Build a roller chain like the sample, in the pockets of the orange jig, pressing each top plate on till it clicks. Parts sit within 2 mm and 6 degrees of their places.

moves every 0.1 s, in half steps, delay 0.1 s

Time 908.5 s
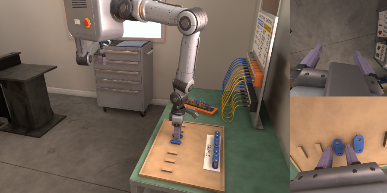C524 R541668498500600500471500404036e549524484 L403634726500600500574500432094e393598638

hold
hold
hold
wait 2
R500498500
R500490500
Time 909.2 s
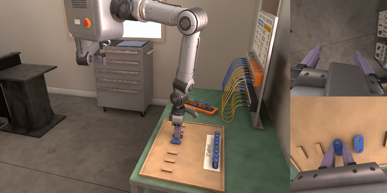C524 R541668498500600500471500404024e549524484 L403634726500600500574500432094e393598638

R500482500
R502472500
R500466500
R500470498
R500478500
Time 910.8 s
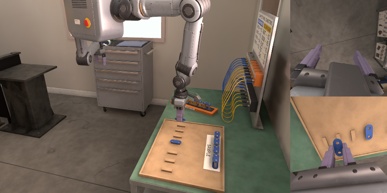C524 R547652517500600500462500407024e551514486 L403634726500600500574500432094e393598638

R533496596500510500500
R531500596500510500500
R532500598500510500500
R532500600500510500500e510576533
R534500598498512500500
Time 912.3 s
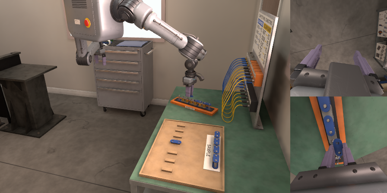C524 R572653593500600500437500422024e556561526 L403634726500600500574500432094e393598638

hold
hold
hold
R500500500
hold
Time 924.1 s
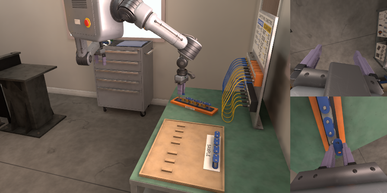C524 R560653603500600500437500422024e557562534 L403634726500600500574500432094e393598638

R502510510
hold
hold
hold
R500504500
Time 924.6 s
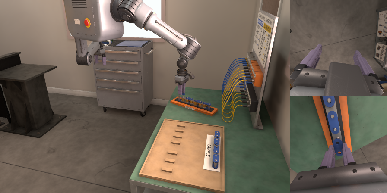C524 R560655605500600500436500424024e556562536 L403634726500600500574500432094e393598638

R502508500
R500510500
R500512500
R500512500
R500510500
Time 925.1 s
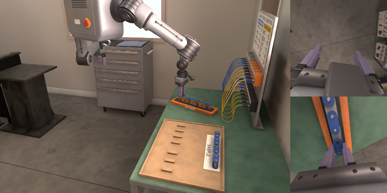C524 R560658605500600500436500423024e556563536 L403634726500600500574500432094e393598638

R500508500
R500506500
R500504500
hold
hold
R500504500
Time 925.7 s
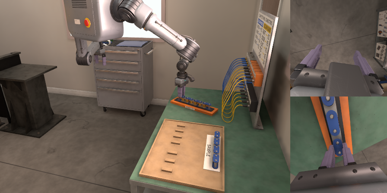C524 R560659605500600500436500424024e555564537 L403634726500600500574500432094e393598638

R500508500
R500508500
R500512500
R500514500
R500514500
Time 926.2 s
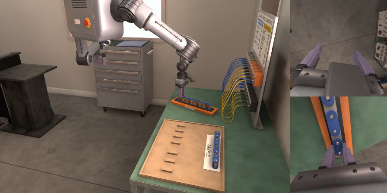C524 R560660605500600499436499423024e555564537 L403634726500600500574500432094e393598638

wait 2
R500508500
R500502500
R500498500
R500496500
hold
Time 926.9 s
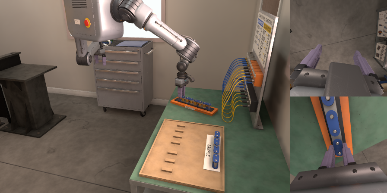C524 R560660605500600500436500423024e555564537 L403634726500600500574500432094e393598638

R500496500
hold
hold
R500500500
R500504500500500500515
R500504500500500500512
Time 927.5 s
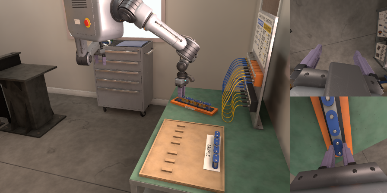C524 R560660605500600500436500423024e555564536 L403634726500600500574500432094e393598638

hold
hold
hold
R500500500
R500496500
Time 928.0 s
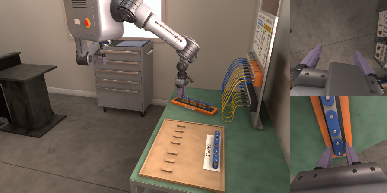C524 R560660605500600500436500423036e555564536 L403634726500600500574500432094e393598638

R500482500
R500462500
R502442500
R506428497500500500540e527456491
R516424489500500500540e536438487
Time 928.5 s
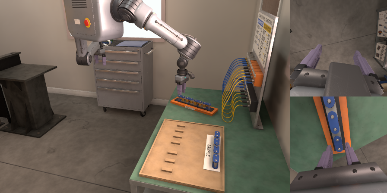C524 R560652605500600500436500424036e557561535 L403634726500600500574500432094e393598638

R525428479500500500540e533434482
R524440475500500500540e527438481
R524452477498500502540e522444484
R520468484498500502540e514460489
R512478490500500500531e508474488
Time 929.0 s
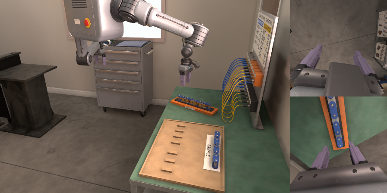C524 R566634600500600500436500424063e565544530 L403634726500600500574500432094e393598638

R505490495
hold
hold
hold
hold
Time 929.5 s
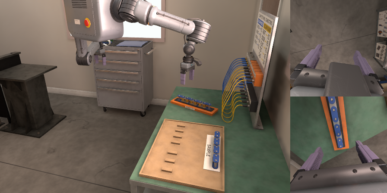C524 R568631598500600500436500424094e566541529 L403634726500600500574500432094e393598638

hold
hold
hold
hold
hold
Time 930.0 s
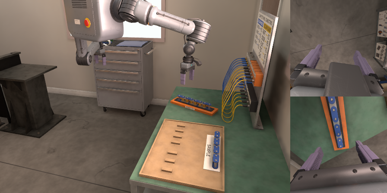C524 R568632598500600500436500424094e566541529 L403634726500600500574500432094e393598638

hold
hold
hold
hold
hold
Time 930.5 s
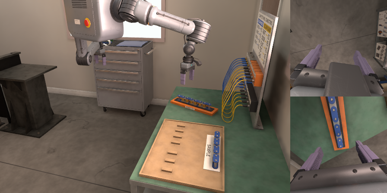C524 R568632598500600500436500424094e566541529 L403634726500600500574500432094e393598638

done
